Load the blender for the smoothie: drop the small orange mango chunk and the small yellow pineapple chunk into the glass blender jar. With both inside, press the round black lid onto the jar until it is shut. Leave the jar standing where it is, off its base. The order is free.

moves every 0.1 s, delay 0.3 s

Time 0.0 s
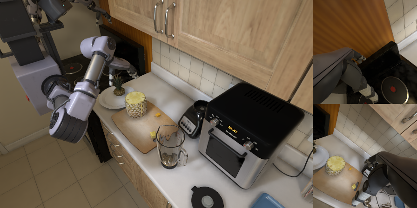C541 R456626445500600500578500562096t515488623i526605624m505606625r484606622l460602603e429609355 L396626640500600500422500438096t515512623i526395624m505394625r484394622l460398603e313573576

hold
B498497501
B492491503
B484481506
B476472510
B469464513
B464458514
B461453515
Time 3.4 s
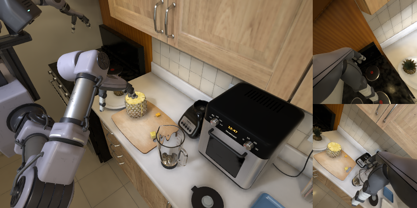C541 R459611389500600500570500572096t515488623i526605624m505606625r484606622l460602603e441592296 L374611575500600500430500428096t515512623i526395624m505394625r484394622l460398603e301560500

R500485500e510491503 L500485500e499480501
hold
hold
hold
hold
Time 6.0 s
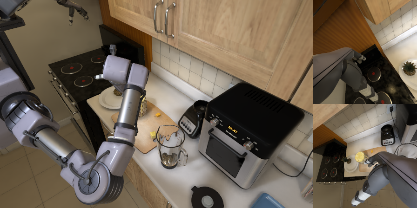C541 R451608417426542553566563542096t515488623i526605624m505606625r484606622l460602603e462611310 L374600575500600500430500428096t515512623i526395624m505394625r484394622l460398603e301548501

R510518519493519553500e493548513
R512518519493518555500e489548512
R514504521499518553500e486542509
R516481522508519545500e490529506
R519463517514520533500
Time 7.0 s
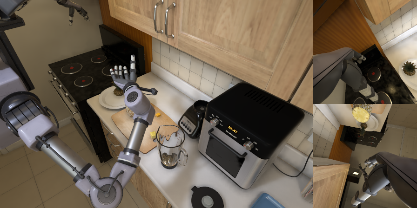C541 R467601437494441580449571549096t515488623i526606624m505606625r484606622l460602603e457648319 L374600575500600500430500428096t515512623i526395624m505394625r484394622l460398603e301548501

R537491488513518535500
R536500485512517535500
R535508482511516535500
R533516480510516536500
R529523479509516536500
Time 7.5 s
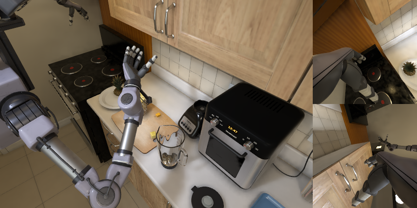C541 R490589432562441552443513581096t515488623i526606624m505606625r484606622l460602603e454653320 L374600575500600500430500428096t515512623i526395624m505394625r484394622l460398603e301548501

R524530478507516535500
R519536478506515534500
R513538478505515533500
R507541477504515532500
R502545479503514532500
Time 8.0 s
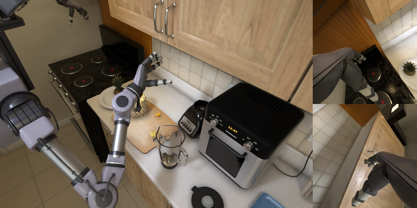C541 R506603420597489522475469592096t515488623i526606624m505606625r484606622l460602603e451658321 L374600575500600500430500428096t515512623i526395624m505394625r484394622l460398603e301548501

R498546482502512533500
R497545490504510536500
R498540497506508537500
R498533503507506535500
R496526505506506532500
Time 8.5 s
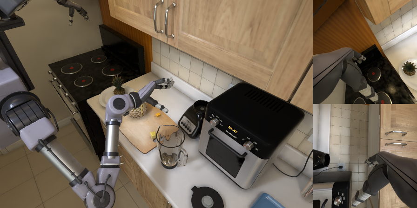C541 R508630409588547501521460589096t515488623i526605624m505606625r484606622l460602603e447663323 L374600575500600500430500428096t515512623i526395624m505394625r484394622l460398603e301548501

R493522506505505529500
R490518507503504526500
R489514505501504524500
R487511506501503522500
R487508505501502518500
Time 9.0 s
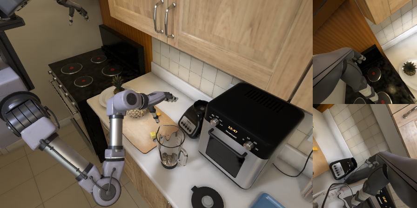C541 R504647411548588501551471581096t515488623i526606624m505606625r484606622l460602603e452663330 L374600575500600500430500428096t515512623i526395624m505394625r484394622l460398603e301548501

R489506502500502516500
R489505503499502514500
R491503502499501511500
R492502502499500509500
R494501500499500507500
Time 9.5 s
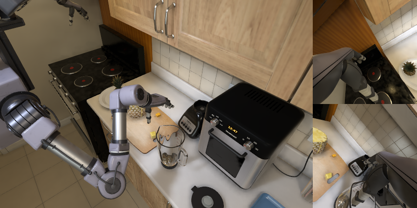C541 R496653413514599501563490577096t515488623i526605624m505606625r484606622l460602603e456662336 L374600575500600500430500428096t515512623i526395624m505394625r484394622l460398603e301548501

R496501501500501505500
R498501500
R499500500500500501500
hold
hold
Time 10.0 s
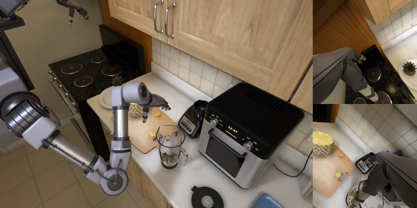C541 R492654414500600500564499577096t515488623i526606624m505606625r484606622l460602603e457661338 L374600575500600500430500428096t515512623i526395624m505394625r484394622l460398603e301548501

hold
R500509506t500502501i500498501m500498500r500498500l500499501
R499519513t500505501i499495501m500494500r500494500l501496502
R498531522t500508501i499492501m500491500r501491500l501494503
R499539527500501500500t500510501i499490500m500490500r501490500l502493503
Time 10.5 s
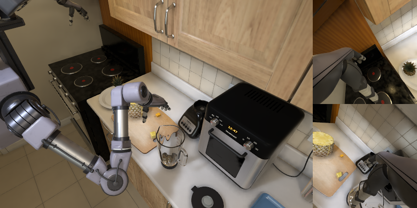C541 R492654414500600500564500577096t515488623i526605624m505606625r484606622l460602603e458661338 L374600575500600500430500428096t515512623i526395624m505394625r484394622l460398603e301548501

R498542528499506500500t500506500i499490500m500490500r501490500l501494503
R497542525499512499500t500505500i500496500m500495500r500495500l501494502
R498537521499517499500t500504500i500497500m500496500r500496500l501496502
R499534517499519499500t500508501i500496500
R500532516499519499500t500501500i500499500r500499500
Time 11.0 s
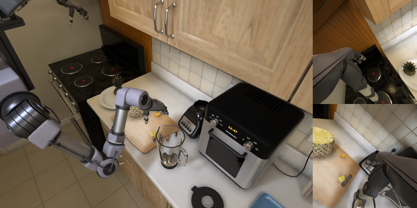C541 R492672426499600501568500573078t515499624i525592626m505593625r485593622l462594607e441681365 L374600575500600500430500428096t515512623i526395624m505394625r484394622l460398603e301548501

R500532514499519499500t500504500i500499500m500499500
R499533513499519499500t500499499i500501500
R499533513500518499500
R499530511500515499500
R500522508500511499500
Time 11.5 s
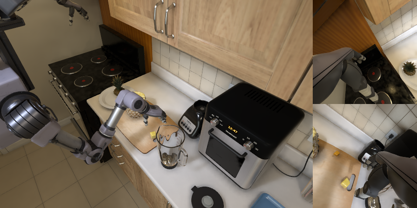C541 R492689435499600500589500546070t515505625i524590626m505591625r485591622l463590609e419688386 L374600575500600500430500428096t515512623i526395624m505394625r484394622l460398603e301548501

R500512504
R500504501500502500500
hold
R500500500
R500502500t500503500i500499500m500498500r500498500l500498501
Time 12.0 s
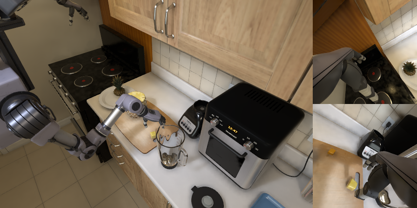C541 R492701439500600500596500528071t515504624i524590626m505590625r485591622l463590609e409688391 L374600575500600500430500428096t515512623i526395624m505394625r484394622l460398603e301548501

R500509500t500506500i500496500m500495500r500495500l501495501
R501518499m500495500
R502529499i500496500m500496500r500496500l501497500
R502535499t500505500m500499500
R500533499t500500501i500499500m500499500
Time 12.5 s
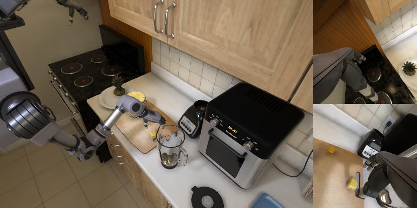C541 R492703439500600500596500527065t515507624i524588626m505587625r486588622l464586610e408689391 L374600575500600500430500428096t515512623i526395624m505394625r484394622l460398603e301548501

R499528500t500499500i500499500
R499521500
R499515500
R500507500
R500503500
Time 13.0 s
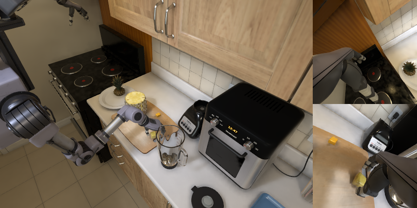C541 R492720439500600500596500527060t515510624i524585626m505585625r486585622l464585609e406691386 L374600575500600500430500428096t515512623i526395624m505394625r484394622l460398603e301548501

hold
Rt500502500i500499500m500498500r500498500l500499500
Rt500506500i500495500m500495500r500495500l501495500
Rm500495500
Rt500505500i500495500m500495500r500495500l501496500
Rt500504500i500495500m500495500r500495500l501496500
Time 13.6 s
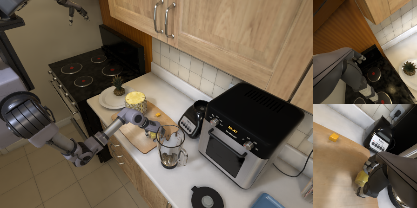C541 R492722439500600500596500527059t515510624i524584626m505584625r486584622l464584609e405691385 L374600575500600500430500428096t515512623i526395624m505394625r484394622l460398603e301548501

Rt500504500i500495500m500495500r500495500l501496500
Ri500495500m500495500r500495500l501496500
Rt500504500i499495500m500495500r500495500l501496500
Ri499495500m500495500r500495500l501496500
Rt500504500i499494500m500495500r500495500l501496500
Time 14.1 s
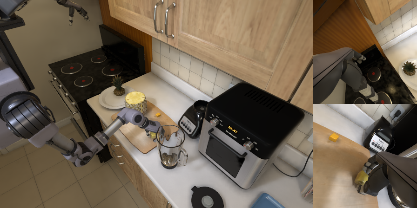C541 R492722439500600500596500527043t515517624i523576626m505575625r487576622l466576609e405691385 L374600575500600500430500428096t515512623i526395624m505394625r484394622l460398603e301548501

Rt500504500i499494500m500495500r500495500l501496500
Rt500504500i499494500m500495500r500495500l501495500
Rt500499500i500499500m500495500r500495500l501495500
Rm500495500r500495500l501495500
Rm500495500r500495500l501495500
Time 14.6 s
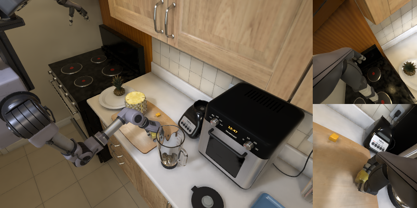C541 R492722439500600500596500527032t515521624i522568626m505568625r487568622l467570610e405691385 L374600575500600500430500428096t515512623i526395624m505394625r484394622l460398603e301548501

Rm500495500r500495500l501495500
Rt500505499i500497499m500500499r500496500l501495500
Rt500510499i500495499m500500499
Rt500513498i499493499m500499499
R500498500m500497499
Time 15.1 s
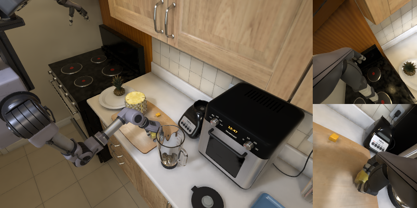C541 R492722439500600500596500527030t515519624i522567626m505562626r488561622l469562610e405691385 L374600575500600500430500428096t515512623i526395624m505394625r484394622l460398603e301548501

R500490499t501511498i499492498m500495498r500498500l500499500
R500479499500499500500t502511498m500494498
R501467498500494500500t502512498l500499500
R503458497500488500500
R504454495500484500500t502514497i499492498
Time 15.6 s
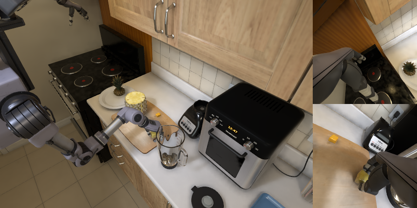C541 R492720439500600500596500527027t514522624i522566626m505563625r488558622l469560610e405691385 L374600575500600500430500428096t515512623i526395624m505394625r484394622l460398603e301548501

R504457494499482500500t502515497i499491498
R503460493499480500500t502516497
R503462493500480501500
R503464494500481501500t502515497
R504464494500480501500
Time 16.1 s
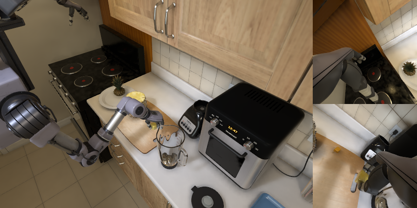C541 R493698437501600500586499551027t515522624i522566626m505563625r488557622l469559609e413690384 L374600575500600500430500428096t515512623i526395624m505394625r484394622l460398603e301548501

R505466493500480501500
R507466490500481500500
R509468487501481500500
R509471485501481501500
R511475480500481501500
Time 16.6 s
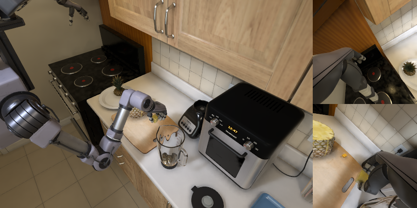C541 R495679433500600500563500578027t515523624i522566626m505563625r488557622l469559609e432685376 L374600575500600500430500428096t515512623i526395624m505394625r484394622l460398603e300548501

R513478477500480501500
R515483473500481501500
R517488470501481501500
R518494468501481501500
R519500466501481501500
